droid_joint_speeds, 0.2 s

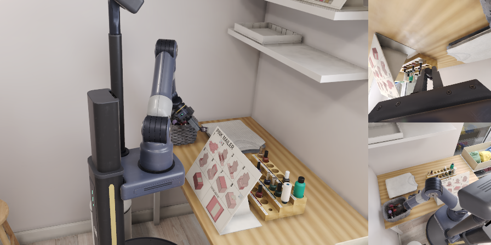R joints -58 46 98 -50 68 126, 385 221 169, 47 -60 -65, 64 74 -22, 15. Torso joints 534. Base. Camera -482 -1271 1034, 42 80 -44, 89 -45 4

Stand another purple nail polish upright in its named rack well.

[0.43, -0.28, -0.21, 0.25, 0.36, -0.88, 0.90, 0.000, 0.000, 0.000, 0.00]
